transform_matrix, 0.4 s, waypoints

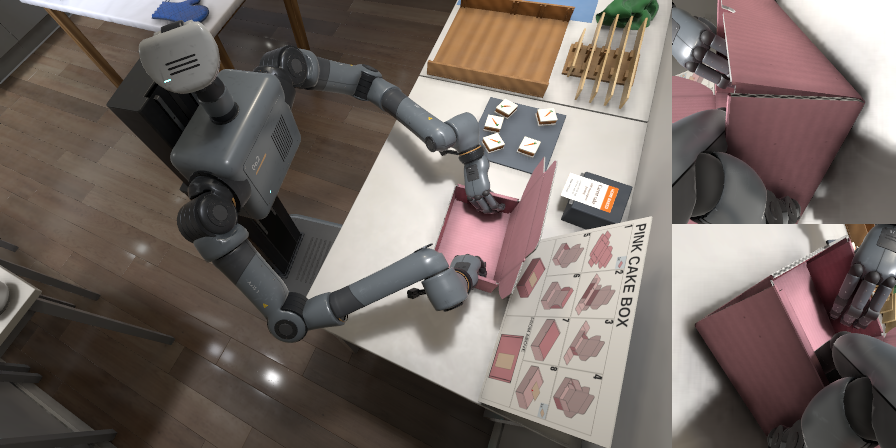R 649 -114 825, 41 -5 -91, -4 100 -7, 5, tips 15 40 123, 25 62 123, 6 61 123, -14 59 121. L 665 130 827, 68 0 -74, -3 100 -3, 5, tips 16 -43 123, 25 -64 124, 6 -66 124, -14 -68 121. Base. Camera 564 -433 1768, -28 37 -89, 93 32 -17
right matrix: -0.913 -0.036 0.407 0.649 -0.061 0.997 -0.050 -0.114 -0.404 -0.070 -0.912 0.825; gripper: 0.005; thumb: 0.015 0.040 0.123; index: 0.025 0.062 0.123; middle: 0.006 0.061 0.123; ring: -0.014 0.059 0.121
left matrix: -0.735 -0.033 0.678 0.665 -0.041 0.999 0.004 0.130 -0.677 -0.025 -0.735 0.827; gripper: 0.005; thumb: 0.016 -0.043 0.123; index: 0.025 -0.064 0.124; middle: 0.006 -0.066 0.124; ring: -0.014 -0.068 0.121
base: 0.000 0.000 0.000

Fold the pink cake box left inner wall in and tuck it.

right matrix: -0.912 -0.039 0.409 0.647 -0.065 0.997 -0.050 -0.114 -0.406 -0.072 -0.911 0.826; gripper: 0.000; thumb: 0.016 0.054 0.118; index: 0.024 0.051 0.119; middle: 0.006 0.060 0.123; ring: -0.014 0.058 0.120
left matrix: -0.729 -0.033 0.684 0.664 -0.045 0.999 0.001 0.130 -0.683 -0.030 -0.729 0.828; gripper: 0.000; thumb: 0.019 -0.057 0.117; index: 0.025 -0.060 0.123; middle: 0.006 -0.063 0.123; ring: -0.014 -0.064 0.120
